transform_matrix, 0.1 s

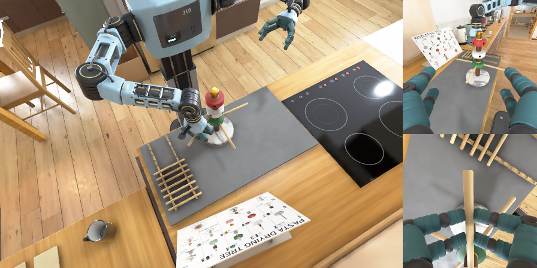R 494 -125 195, 3 1 -100, -87 -50 -3, 4, tips 19 -11 107, 19 10 107, -19 10 107, -19 -10 107. L 320 332 347, 41 -87 -27, -91 -42 -4, 100, tips 19 58 131, 19 -58 131, -19 -58 131, -19 58 131. Base. Camera 886 -229 939, -46 14 -88, 44 89 -9
right matrix: 0.499 -0.866 0.028 0.494 -0.866 -0.499 0.012 -0.125 0.003 -0.031 -1.000 0.195; gripper: 0.004; thumb: 0.019 -0.011 0.107; index: 0.019 0.010 0.107; middle: -0.019 0.010 0.107; ring: -0.019 -0.010 0.107
left matrix: 0.080 -0.907 0.413 0.320 -0.257 -0.419 -0.871 0.332 0.963 -0.037 -0.266 0.347; gripper: 0.100; thumb: 0.019 0.058 0.131; index: 0.019 -0.058 0.131; middle: -0.019 -0.058 0.131; ring: -0.019 0.058 0.131
base: 0.000 0.000 0.000

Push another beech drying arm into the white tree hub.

right matrix: 0.500 -0.866 0.028 0.487 -0.866 -0.500 0.013 -0.114 0.003 -0.031 -1.000 0.195; gripper: 0.000; thumb: 0.019 -0.008 0.105; index: 0.019 0.004 0.103; middle: -0.019 0.004 0.103; ring: -0.019 -0.005 0.103
left matrix: 0.079 -0.907 0.413 0.320 -0.257 -0.419 -0.871 0.333 0.963 -0.037 -0.266 0.347
